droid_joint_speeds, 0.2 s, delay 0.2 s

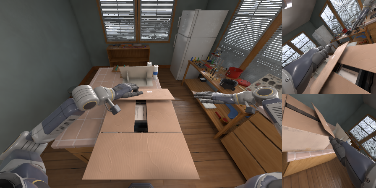R joints 75 75 -74 62 115 -77 -69, 518 -434 1204, 14 17 -98, 63 74 22, 29, tips 56 104 74, 27 144 97, 4 153 102, -18 145 97, -39 122 85. L joints 48 66 -67 119 55 -63 22, 486 52 1310, 33 -27 -91, -69 59 -42, 0, tips 65 -96 80, 23 -81 105, 5 -84 111, -13 -78 106, -32 -68 91. Torso joints 802. Base. Head 0 41. Camera 119 -2 1671, 75 0 -66, 0 -100 0

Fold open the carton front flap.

[-0.07, -0.26, -0.26, 0.39, -0.27, 0.47, 0.27, 0.69, 0.000, 0.000, 0.000, 0.000, 0.000, 0.000, 0.000, 0.000, 0.000, 0.000, 0.000, 0.000, 0.000, 0.000, 0.000, 0.00, 0.00, 0.00, 0.00, 0.00, 0.00, 0.00, 1.00, 0.000, 0.000, 0.000, 0.000, 0.000, 0.000, 0.000, 0.000, 0.000, 0.000, 0.000, 0.000, 0.000, 0.000, 0.000, -0.002, 0.000, 0.000, 0.00, 0.00, 0.00]
